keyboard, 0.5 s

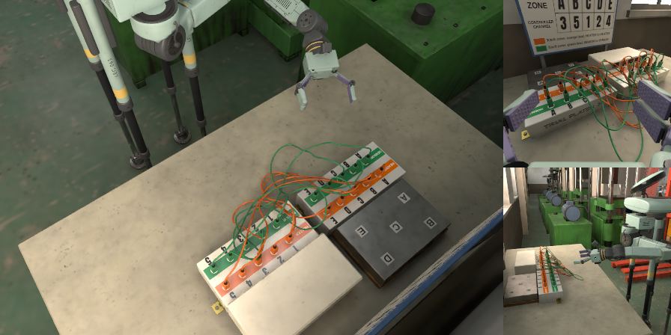R 212 810 683, 14 24 -96, -99 0 -14, 120. Base. Camera 1009, 1 86 52, 100 -1 0

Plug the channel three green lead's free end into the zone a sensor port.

> a7 r8 w1 e1
